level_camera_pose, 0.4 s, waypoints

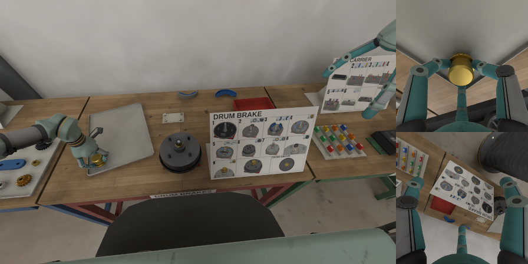R 374 223 297, 0 100 0, -100 0 -9, 142, tips 0 -82 147, 71 41 147, -71 41 147. L -460 651 346, 0 100 0, 100 0 9, 43, tips 0 29 146, 27 -16 147, -23 -14 146. Base. Head -5 52. Camera 681, 0 79 61, 100 0 0
R593556324500600500400500491142t500500500i500500500m500500500 L385663336500600500600500509043t500500500i500500500m500500500 B500500500 E500500

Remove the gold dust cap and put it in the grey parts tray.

L385663336500600500600500509066t500512500i508496500m488494500
